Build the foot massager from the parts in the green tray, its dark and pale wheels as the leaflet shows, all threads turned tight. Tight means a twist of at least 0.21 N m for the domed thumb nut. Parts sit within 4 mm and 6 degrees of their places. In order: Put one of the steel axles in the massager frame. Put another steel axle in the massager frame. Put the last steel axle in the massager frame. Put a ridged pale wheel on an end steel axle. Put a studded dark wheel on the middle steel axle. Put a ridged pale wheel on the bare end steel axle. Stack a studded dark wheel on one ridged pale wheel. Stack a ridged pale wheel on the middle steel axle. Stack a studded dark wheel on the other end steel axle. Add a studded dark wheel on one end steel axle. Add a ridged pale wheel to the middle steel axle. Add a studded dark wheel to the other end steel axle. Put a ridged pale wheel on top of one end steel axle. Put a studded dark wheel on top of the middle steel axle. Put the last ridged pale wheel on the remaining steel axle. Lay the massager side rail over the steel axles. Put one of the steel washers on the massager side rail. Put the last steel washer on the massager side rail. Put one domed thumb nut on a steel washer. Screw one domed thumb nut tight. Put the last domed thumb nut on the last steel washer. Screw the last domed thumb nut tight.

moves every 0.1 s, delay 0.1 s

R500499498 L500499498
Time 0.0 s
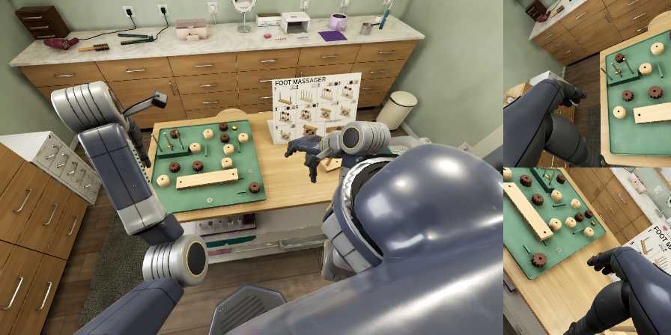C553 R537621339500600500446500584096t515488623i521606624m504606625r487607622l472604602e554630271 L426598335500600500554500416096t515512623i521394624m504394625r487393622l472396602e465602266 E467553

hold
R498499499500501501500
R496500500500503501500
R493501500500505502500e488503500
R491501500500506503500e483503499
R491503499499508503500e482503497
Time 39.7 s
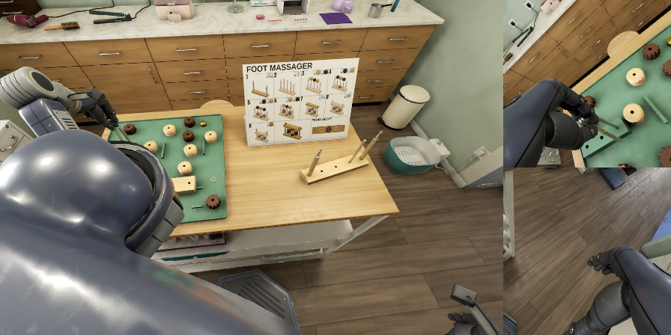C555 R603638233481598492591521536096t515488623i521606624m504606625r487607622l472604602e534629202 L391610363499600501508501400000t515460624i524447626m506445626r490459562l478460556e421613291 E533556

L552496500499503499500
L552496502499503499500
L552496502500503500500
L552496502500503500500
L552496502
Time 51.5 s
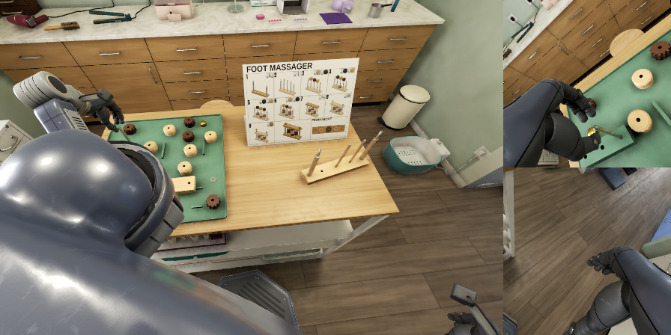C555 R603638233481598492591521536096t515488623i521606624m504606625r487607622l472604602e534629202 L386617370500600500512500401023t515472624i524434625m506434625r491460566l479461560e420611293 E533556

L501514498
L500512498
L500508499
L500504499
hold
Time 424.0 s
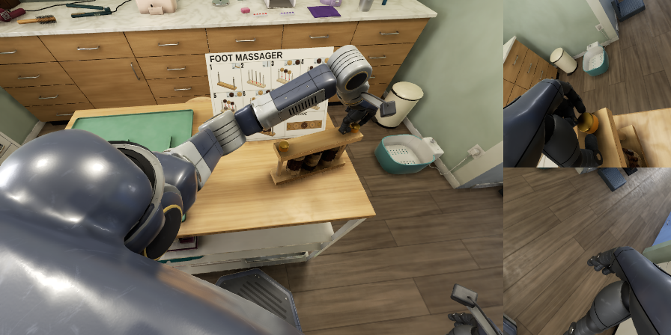C555 R602638233481598492591521536096t515488623i521606624m504606625r487607622l472604602e533628202 L574606354500600500418500443020t517478607i517428608m506456574r490460566l478461559e482588331 E533556

L499499498500450501500e530490493
L499500498500450501500
L499500498500450501500
L499499497500455501500
L499499497500466501500
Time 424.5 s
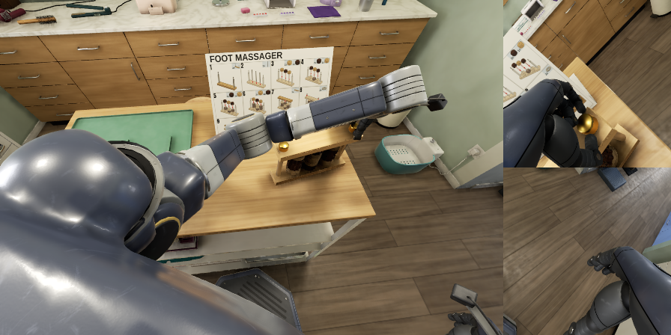C555 R602638233481598492591521536096t515488623i521606624m504606625r487607622l472604602e533628202 L574606353501600500498500400020t517478607i517428608m506456574r490460566l478461559e498584326 E533556

L499500498500478501500e519488491
hold
L498499500500498500500
hold
L499499499
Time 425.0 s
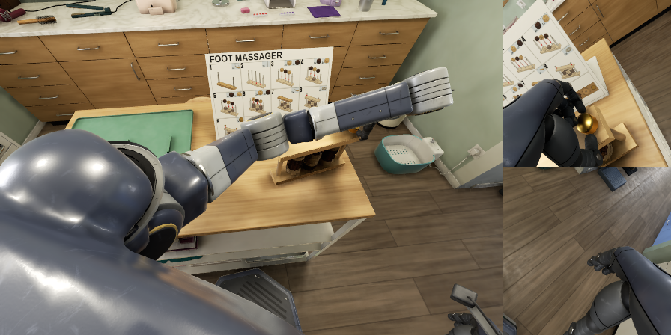C555 R602638233481598492591521536096t515488623i521606624m504606625r487607622l472604602e533628202 L574606353500600500526500403020t517478607i517428608m506456574r490460566l478461559e507580322 E533556

Lt500495500i500505500
hold
Li500505500
Lt501498500i501505500
Lt500503500i501505500
Lt500501499i500502499
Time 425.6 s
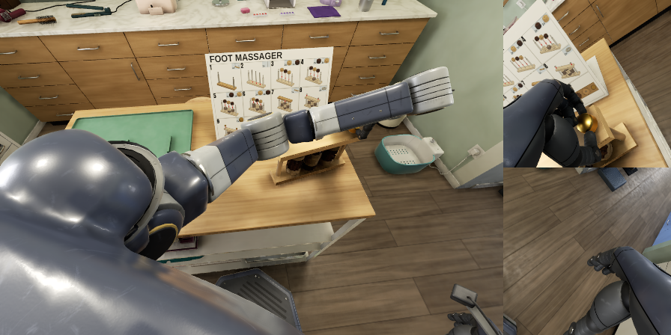C555 R602638233481598492591521536096t515488623i521606624m504606625r487607622l472604602e533628202 L574606353500600500525500403013t517473607i517434608m506456574r490460566l478461559e507580322 E533556

Lt500497498i500503497m500500497r500500498l501499498
Lt501494498i501506497r500500497
L499499499500504500500m500500497l501499497
L499499499500511500500t500494498i501508497m500500497r500500497
L499499500500522500500t500494498m500500497r500500497l500500498
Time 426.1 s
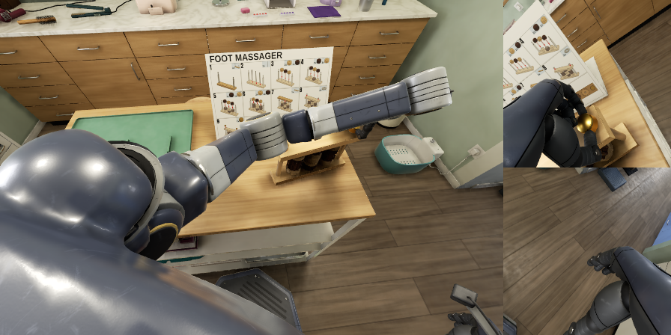C555 R602638233481598492591521536096t515488623i521606624m504606625r487607622l472604602e533628202 L574606353500600500521500402012t518473606i518435608m506456571r490460563l479460557e506580322 E533556

L499499500500537500500m500500497l500500498
L499499500500546500500m500500497r500500497l500500498e462513516
L499499500499549500500
L500499500499550500500m500500497r500499497l500499498
L500499500500550499500e471507508
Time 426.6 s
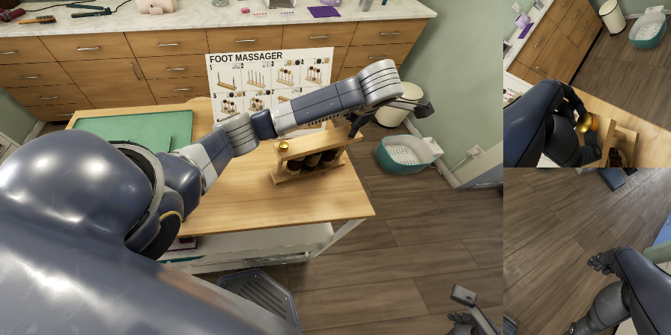C555 R602638233481598492591521536096t515488623i521606624m504606625r487607622l472604602e533628202 L574606353499600500446499416011t518472606i518435608m506456566r490460559l479460554e490586329 E533556

L500499500500549499500m500500497r500499498l500499498
L500499500499549500500
L500499500499550500500
L500500499499550499500m500499499r499499499l500499499
L500500499499549499500
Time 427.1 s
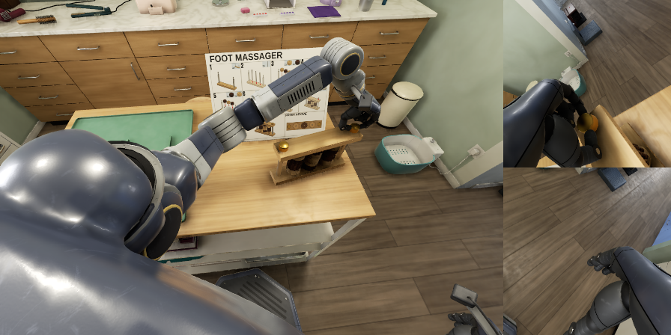C555 R602638233481598492591521536096t515488623i521606624m504606625r487607622l472604602e533628202 L575606354499600500400499496011t518472607i518435608m506456563r490459557l478459552e482586332 E533556

L500499499500547500500
L500499499500543500500
L500499499500534500500
L499499499500523500500t499496498i501505498r500499500
L499499499500512500500t499499500i500501500r500499500
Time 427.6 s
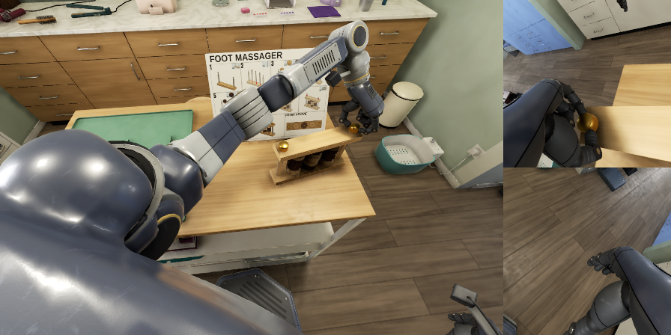C555 R602638233481598492591521536096t515488623i521606624m504606625r487607622l472604602e533628202 L575606353500600500425500567011t518472607i518435608m506455562r490458556l478458551e497572331 E533556

Lt500501500i500499500r500501500
Lt500503501i500498500r500501500
Lt499504500i499497499
Lt499505500i499495500m500500501r500500501l500500501
Lt499503499m500501506r500500503l501502503
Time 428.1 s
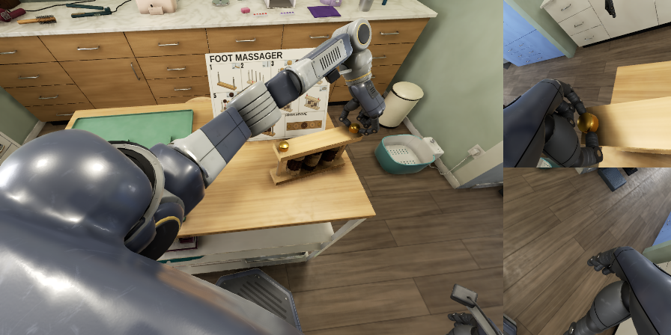C555 R602638233481598492591521536096t515488623i521606624m504606625r487607622l472604602e533628202 L575606353500600499430500571015t518475607i517433608m506455562r490458556l478458551e500568330 E533556

Lm500500507r500501503l501503504
L498500499500498500500i500499500m500500506r500501507l500501504
L498500499500491500500t499500500m500500506r500501505l500501502
L498500499500481500500m500501505r500500504l500500502e477519508
L498499500500470500500r500500502
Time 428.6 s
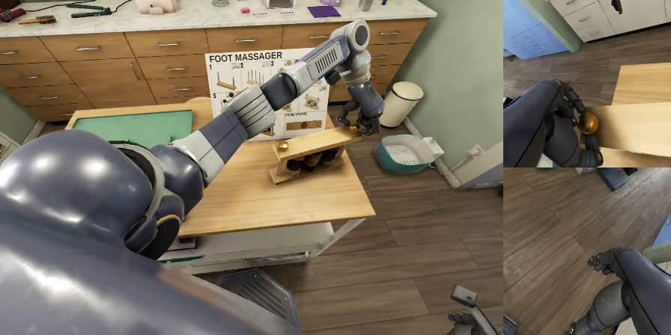C555 R602638233481598492591521536096t515488623i521606624m504606625r487607622l472604602e533628202 L575606353499600500423500564020t517478606i517428608m506456572r490460563l478460556e498571331 E533556

L498499500500462500500r500500502l501500502
L498499499500456500500
L498499498500452500500l500500502
L499499498500450500500
L499499498500450500500l500500501
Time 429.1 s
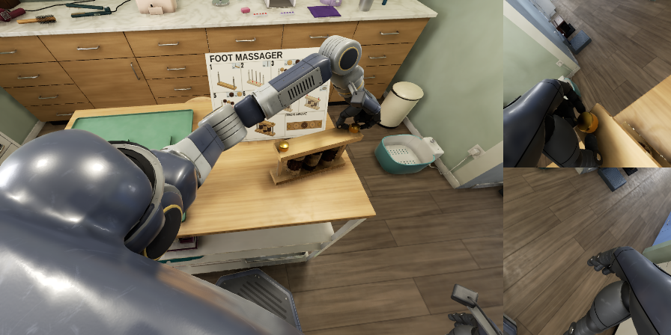C555 R602637233481598492591521536096t515488623i521606624m504606625r487607622l472604602e533629202 L574606354499600499401499489020t517478606i517428608m506457574r490460566l478460558e482585333 E533556

L499499498500450500500e505501498
L499499498501451500500
L499499499501450500500
L500499498500450501500
L500499498500450501500e539485488
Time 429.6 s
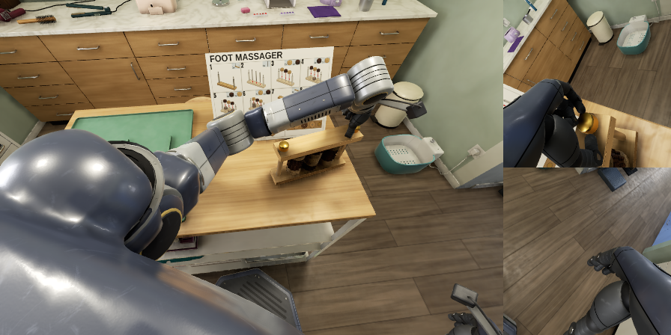C555 R602637233481598492591521536096t515488623i521606624m504606625r487607622l472604602e533628202 L574606353501600499452500412020t517478606i517428608m506457574r490460566l478460559e487586331 E533556

L499500498500450501500
L498499498500459501500
L499499497500471501500
L499499498500484501500
L498500499500494501500
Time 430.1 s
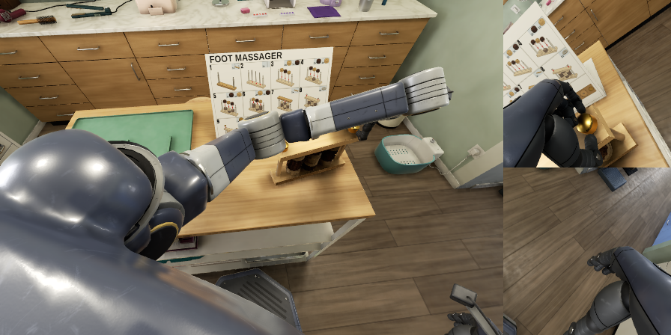C555 R602638233481598492591521536096t515488623i521606624m504606625r487607622l472604602e533628202 L574606353501600500523500403020t517478606i517428608m506457574r490460566l478460559e505580323 E533556

hold
hold
L499499499t500498500i500503500
Lt501495500i501505500
Li501505500
Li501505500
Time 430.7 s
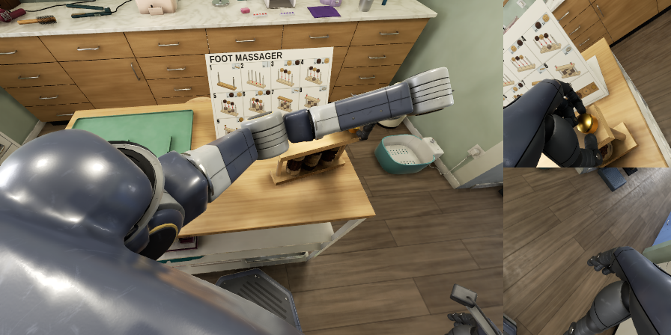C555 R602638233481598492591521536096t515488623i521606624m504606625r487607622l472604602e533628202 L574606353500600500526500403018t517477606i517430608m506457574r490460566l478460559e507579322 E533556

Lt500498500i500505500
Lt500502500i500502499
Lt500499499i501504498m500500498r500500498l501500499
Lt500495498i501506497m500500497r500500497l501500497
L499499499500501500500m500500497
L499499499500507500500t500493498i501508497m500500497r500500497
L499499499500514500500t500494498i501507497m500500497r500500497l500500498
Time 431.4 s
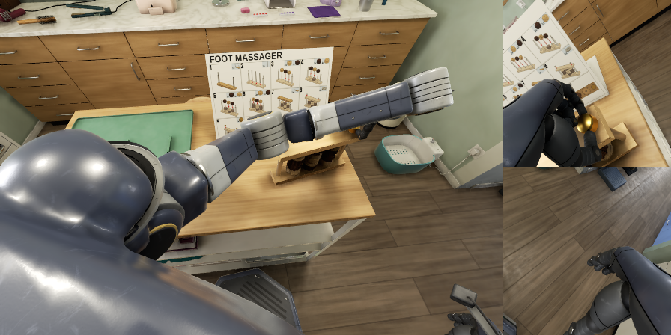C555 R602638233481598492591521536096t515488623i521606624m504606625r487607622l472604602e533628202 L574606353500600500525500403012t517473606i518435608m506457571r490460563l479460557e506579322 E533556

L499499500500528499500t500497499i501505498m500500497l500500498e476508514
L499499501499542499500t500498499i501504499m500500497r500500497l500499498
L499499501499548500500m500500497r500499498l500499498
L500499500500549500500m500499498e463510512
L500500500500550499500t500497498i501506498m500499498r500499499
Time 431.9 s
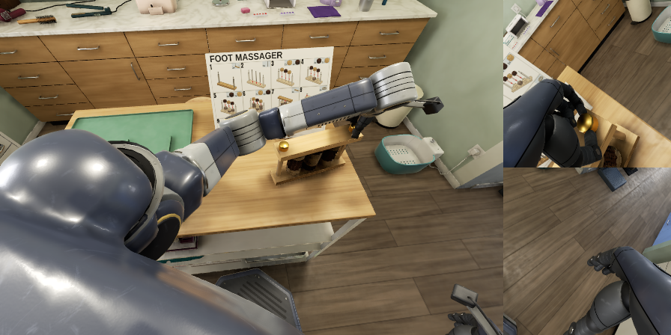C555 R602637233481598493591521536096t515488623i521606624m504606625r487607622l472604602e533628202 L574606353499600499465499406012t518473607i518435608m506457567r490460559l478459554e492584329 E533556

L500500500500550499500t500496498r500499499l500499499
L500500500499550500500t499495498i501507497m500499498r500499498l500499498
L500500500499550500500i501508497
L500500500500550499500t499494497i501509496r500499498
L500499499500549499500m500500499
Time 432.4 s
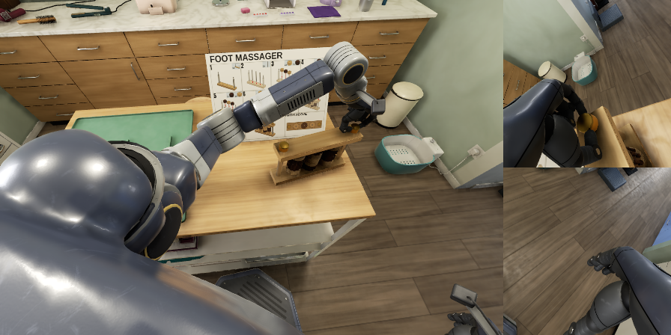C555 R602638233481598492591521536096t515488623i521606624m504606625r487607622l472604602e533628202 L575606353499600500403499475012t518472606i517435608m506455564r490458557l478458551e481586332 E533556

L500499499499548500500r499499499
L500499499499547500500
L500499499500540500500
L500499498500530500500t499495498i502508497
L499499498500518501500t499497499i501504499
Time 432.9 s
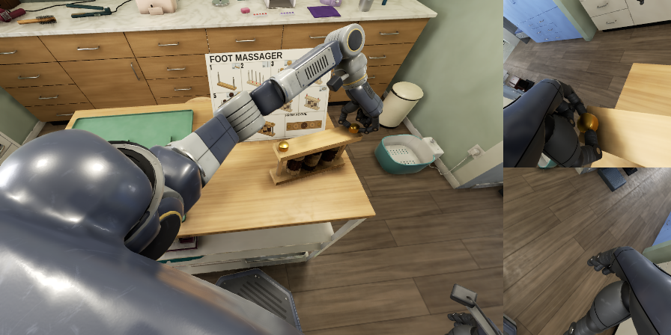C555 R602638233481598492591521536096t515488623i521606624m504606625r487607622l472604602e533628202 L575606354500600500419500559012t519472606i517435608m506455563r490457556l478458551e494574332 E533556

L499499499500507501500t499500500i500499500
Lt499502500i499498500
Lt499503500i499497500
Lt499505501i499496500
Lt499505500i499495500m500501503r500501502l500501502
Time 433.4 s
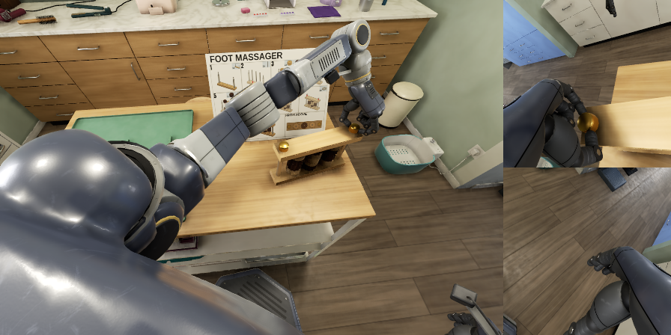C555 R602638233481598492591521536096t515488623i521606624m504606625r487607622l472604602e533628202 L575606354500600500430500571015t518474607i517433608m506455563r490457556l478458551e500569330 E533556

Lt499502499i500497499m500500506r500501504l501502503
Lt499500499m500500506r501503505l501502505
L498499499500496500500m500500506r500501506
L498499499500488500500m500501505
L498500500500477500500m500501504r500499503l500500502e473521508
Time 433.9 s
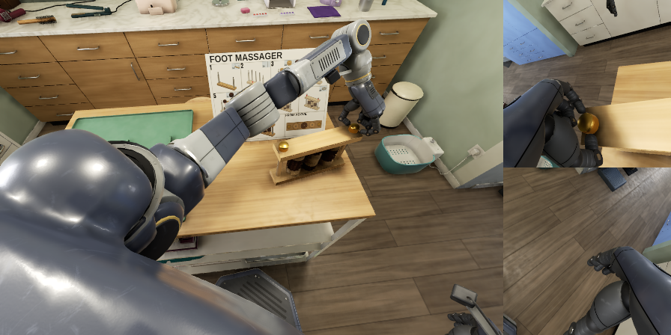C555 R602638233481598492591521536096t515488623i521606624m504606625r487607622l472604602e533628202 L575606353500600500428500569020t517477606i517429607m506455570r490460562l479461556e499570330 E533556

L498500500500466500500r500500502
L497499499500459500500m500500502r500500502l500500502
L498499499500454500500m500500501
L499499498500451500500r500500501l500500502
L499499498500451500500e488509500
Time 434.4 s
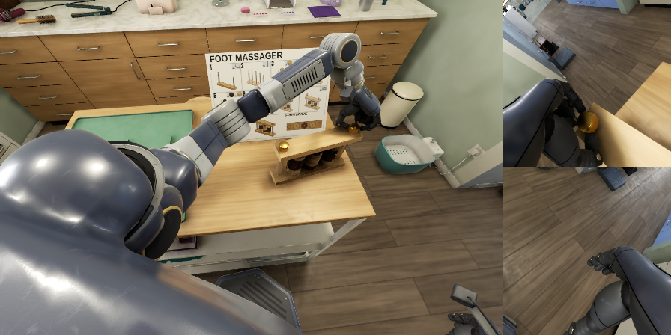C555 R602638233481598492591521536096t515488623i521606624m504606625r487607622l472604602e533628202 L575606354499600500400499510019t517477606i517429607m506456574r490460565l478461558e483583333 E533556

L499499498500451500500
L499499498500450500500l501500500
L499499498500450500500
L499499498500450500500
L499499498500450500500e535489490
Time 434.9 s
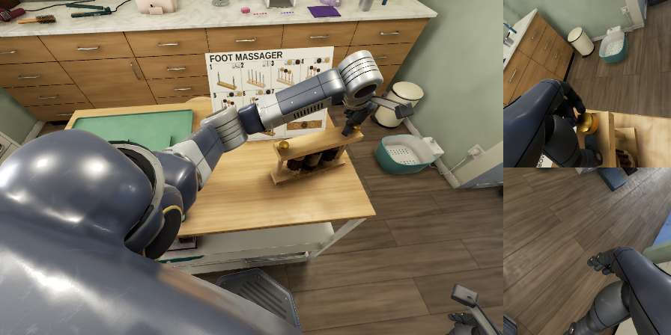C555 R602637233481598492591521536096t515488623i521606624m504606625r487607622l472604602e534629202 L574606353500600499434499425019t517477606i517429607m506456574r490460566l479461560e484585332 E533556

L499500498500450501500
L499500498500453501500
L499500498500463501500
L499499498500476501500
L498499498500488501500
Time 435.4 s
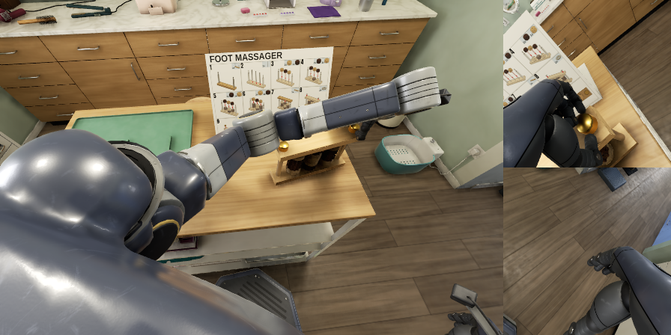C555 R602638233481598492591521536096t515488623i521606624m504606625r487607622l472604602e533628202 L574606353501600500515500401019t517477606i517429607m506456574r490460566l479461559e503580325 E533556

Le504494500
hold
hold
Lt500495500i500505500
hold
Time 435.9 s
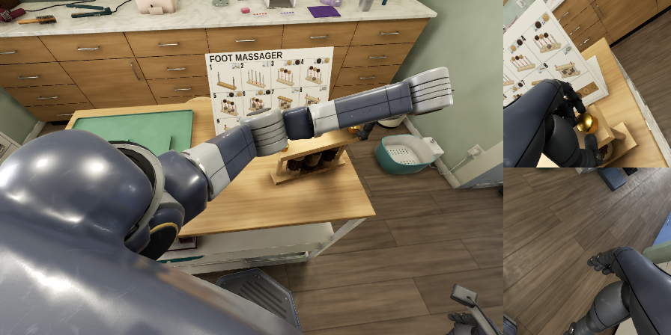C555 R602638233481598492591521536096t515488623i521606624m504606625r487607622l472604602e533628202 L574606353500600500526500403019t517477606i517429607m506456574r490460566l479461559e506578323 E533556

hold
Lt501498500i501505500
Lt500501499i500502499
Lt500499499i501504498m500500498r500500498l500500498
Lt500495498i501506497m500500497r500500497
Lm500500497l501500497
L499499499500503500500t501493498i501507498m500500497r500500497
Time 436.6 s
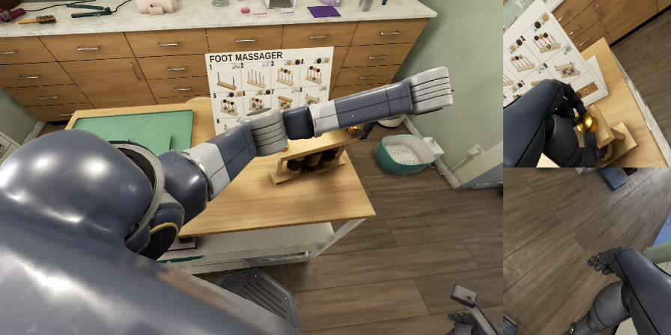C555 R602638233481598492591521536096t515488623i521606624m504606625r487607622l472604602e533628202 L574606353500600500525500403013t517473606i518434607m506456572r490460564l479461558e506578323 E533556

L499499500500509500500m500500497r500500497l501500498
L499499500500519500500m500500497l500500498
L500500501500534500500m500500497r500500497l500500498
L500500501500545500500
L499500501500549499500i501507497m500500497r500499497l500499498e460512515
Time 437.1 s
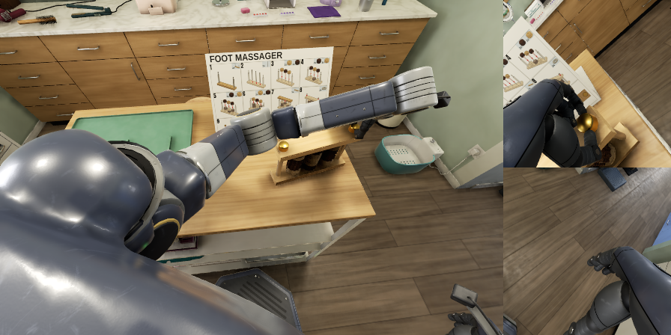C555 R602638233481598493591521536096t515488623i521606624m504606625r487607622l472604602e533628202 L574606353499600500494500400012t518472606i517435608m506456568r490460560l479460555e499581327 E533556

L500500501499550499500
L500500500499550500500m500500497r500499498l500499498
L500500500500550500500e477502506
L500500500500550499500
L500500500499550499500t499494498m500499499r499499499l500499499
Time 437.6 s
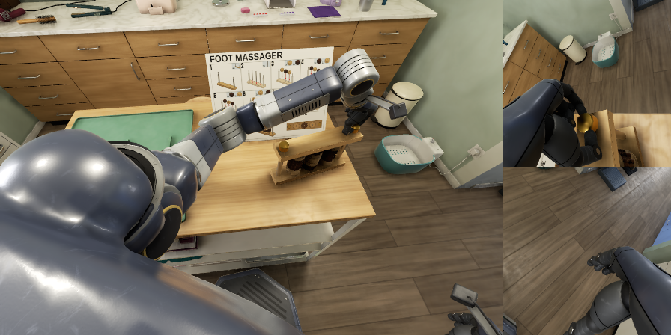C555 R602638233481598492591521536096t515488623i521606624m504606625r487607622l472604602e533628202 L574606353499600500415499447011t518472606i517435608m506456564r490459557l479459552e481585333 E533556

L500500500499549500500
L500500499499549500500
L500500499499547500500r500498499
L500500499500543500500
L500500499500535500500
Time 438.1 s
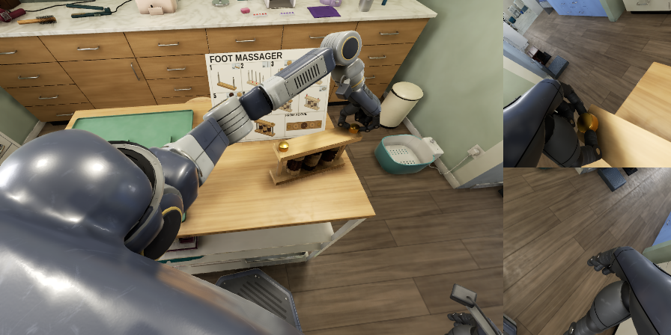C555 R602638233481598492591521536096t515488623i521606624m504606625r487607622l472604602e533628202 L575606354499600500404499529012t518472606i517434608m506455563r490458556l478458551e488579333 E533556

L500500499499527500500t499495498i501506498
L499499499499515500500t499498499i500502499
Lt500501500i500499500r500501500
L499500499500501501500t500502500i500498500
Lt500504500i500497500
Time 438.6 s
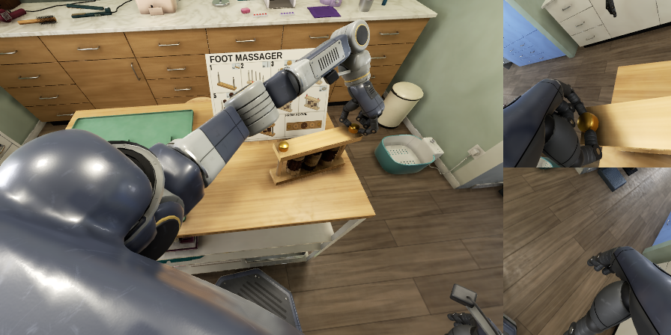C555 R602638233481598492591521536096t515488623i521606624m504606625r487607622l472604602e533628202 L575606354501600499430501571012t518472606i517434608m506455563r490457556l478458551e499569331 E533556

Lt499505501i499496500
L498499498t499503500
Lm500501505r500501504l500502504
L498500499500499500500m500502507l500501503
L499500499500493500500t499500500m500501509r500501507l501502506
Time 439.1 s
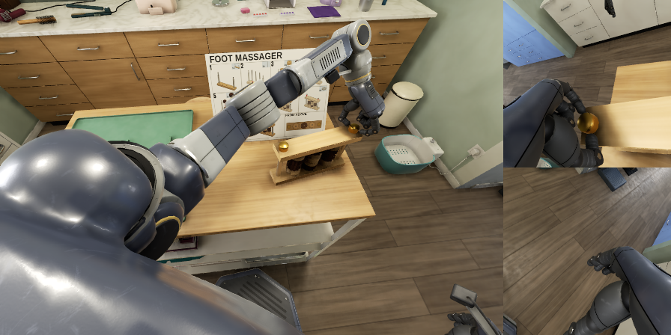C555 R602638233481598492591521536096t515488623i521606624m504606625r487607622l472604602e533628202 L575606353500600500430500571020t518477607i517429608m506455563r490458556l478458551e500568330 E533556

L499499499500485500500m500500506r500501505
L498499500500474500500m500499504r500501505l500500503e470522509
L497499500500464500500l500500502
L497499499500459500500r500500502l500500502
L498499499500456500500m500500501
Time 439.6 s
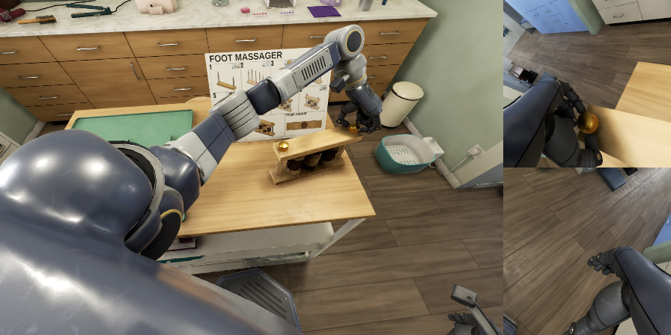C555 R602638233481598492591521536096t515488623i521606624m504606625r487607622l472604602e533629202 L575606354499600500412499547019t517477606i517429608m506457573r490460565l478460558e488577334 E533556

L499499498500454500500
L499499498500454500500
L499499498500454500500
L499499499500454500500e508498498
L499500498500454500500
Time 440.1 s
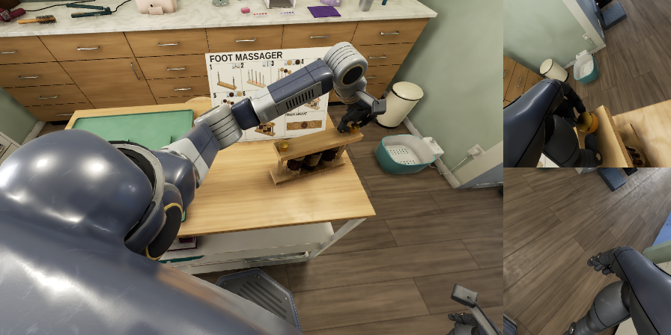C555 R602637233481598492591521536096t515488623i521606624m504606625r487607622l472604602e533629202 L574606354499600499410499455019t517477607i517429608m506456574r490460566l478461559e480585333 E533556

L499499498500454500500
L499499498501460501500
L500499499501469501500e524491494
L499500499500481501500
hold
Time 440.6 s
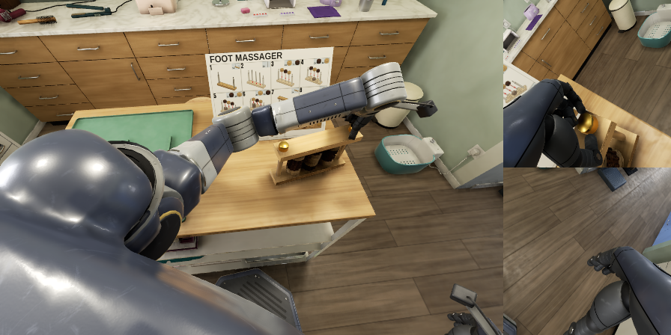C555 R602638233481598492591521536096t515488623i521606624m504606625r487607622l472604602e533628202 L574606353500600500467500406019t517477607i517429608m506456574r490460566l478461559e491582331 E533556

hold
L499499499500500500500
hold
Lt500499500i500501500
Lt501495500i501505500
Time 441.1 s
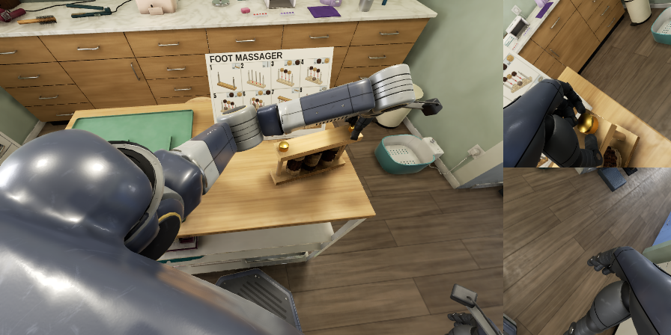C555 R602638233481598492591521536096t515488623i521606624m504606625r487607622l472604602e533628202 L574606353500600500473500404019t517477607i517429608m506456574r490460566l478461559e493582330 E533556

hold
Li501505500
Lt499503500i500505500
Lt500501499i500501499
Lt500498498i500503498m500500498r500500498l501500499
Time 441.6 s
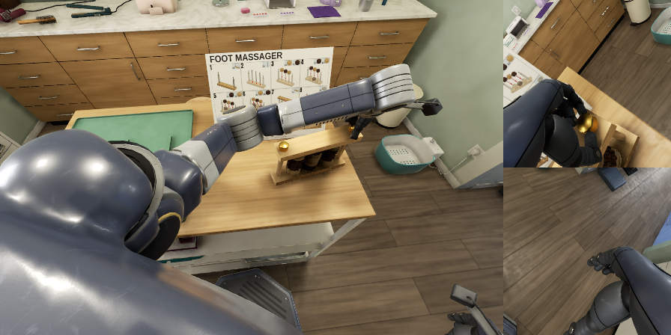C555 R602638233481598492591521536096t515488623i521606624m504606625r487607622l472604602e533628202 L574606353500600500473500404014t517475607i517435608m506456574r490460566l478461559e493582330 E533556

Lt500494498i501505497m500500497r500500497l501500497
Lm500500497
L499499499500505500500t500494499i501507498m500500497r500500497l501500497
L499498499500512500500m500500497r500500497l500500498
L499498500500524500500i501508497m500500497l500500498
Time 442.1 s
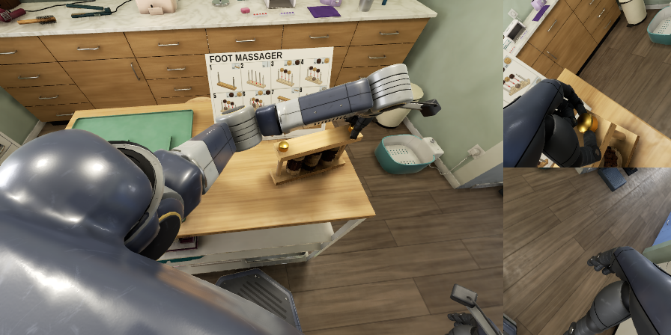C555 R602638233481598492591521536096t515488623i521606624m504606625r487607622l472604602e533628202 L574606353499600500468500405011t517473606i518435607m506456570r490460562l479461556e492582330 E533556

L500499500500537500500t500494498m500500497r500500497l500500498e474505508
L500499500500544499500m500500497l500499498
L499499500499546499500
L500499500499546500500m500500497r500499498l500499498
L500500500500546499500
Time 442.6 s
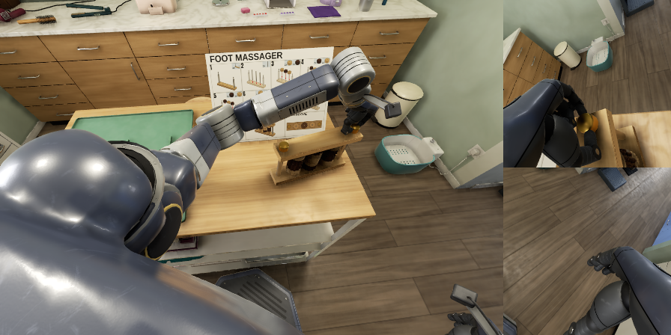C555 R602638233481598492591521536096t515488623i521606624m504606625r487607622l472604602e533628202 L574606353499600499412499453011t517472607i518436608m506456566r490460559l479460553e481584333 E533556

L500499499500546499500
L500499499500546499500m500499498r499499499l500499499
L500500499500546499500
L500500499500545500500
L500499499500539500500r500499499
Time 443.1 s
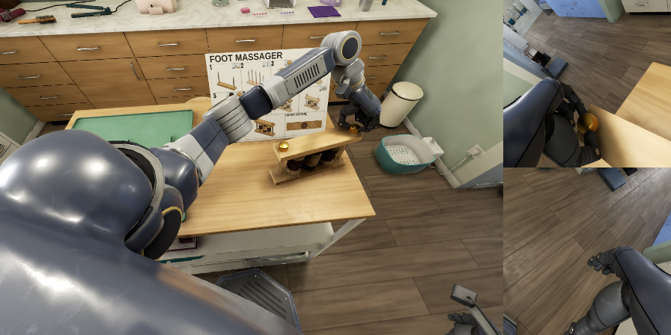C555 R602638233481598492591521536096t515488623i521606624m504606625r487607622l472604602e533628202 L575606353500600500407500538011t517472607i518435608m506455563r490458557l478458551e486580334 E533556

L500500499500530499500
L499499499500520499500t500497499i501504499
Lt499500500i500501500r500501500
Lt500502500i500499500
Lt499503500i499497499
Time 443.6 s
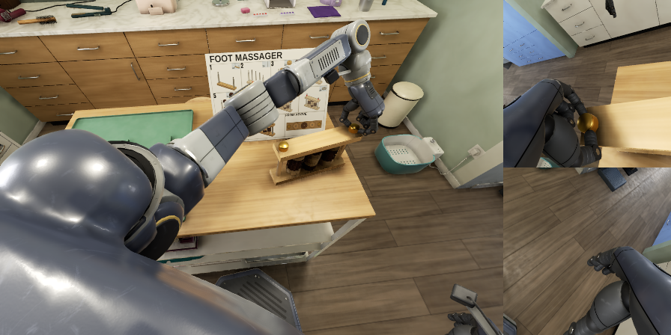C555 R602638233481598492591521536096t515488623i521606624m504606625r487607622l472604602e533628202 L575606353500600499430501571012t518473607i517435608m506455563r490458556l478458551e499568331 E533556

Lt499505501i499496499
Lt499504500i499495500m500501503r500501502l500501501
Li500496500m500501507r500501504l501503503
Lt500500499i500498500m500502507l501502505
L499500499500496500500m500500506r500500506l500501503
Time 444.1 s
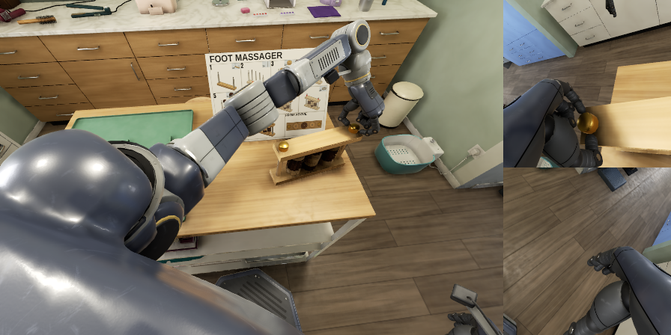C555 R602638233481598492591521536096t515488623i521606624m504606625r487607622l472604602e533628202 L575606353500600499429500571020t517478607i517429608m506457567r490460559l478460553e499568331 E533556

L499500499500489500500m500500505l500500502e486509506
L498499500501478500500r500500504l500500502
L498499500500467500500
L497499499500460500500m500500501r500500502
L498499499500456500500l500500502
